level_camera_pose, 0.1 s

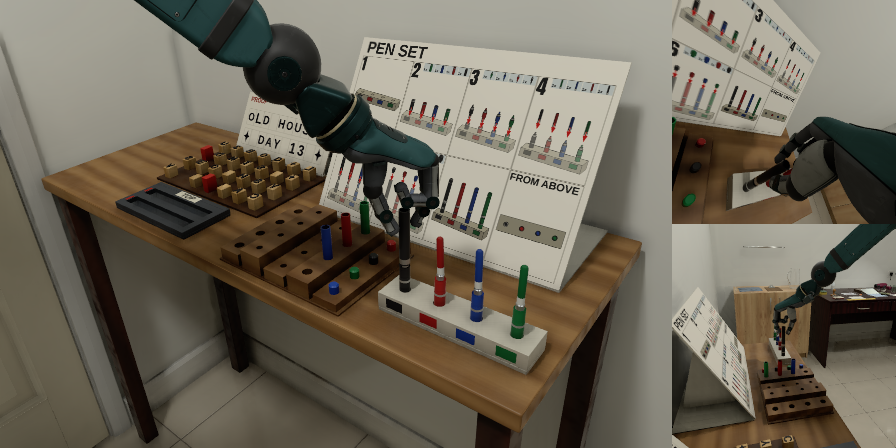R 60 329 591, 6 100 1, 99 -6 15, 7, tips 11 31 124, 20 62 125, 7 44 71. Camera 1257, -3 48 87, 100 7 0
R515582398506600501599494515007t500500500i500500500m500500500

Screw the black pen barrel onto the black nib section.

R515582398506600501599494515000t492507500i508494500m500500499
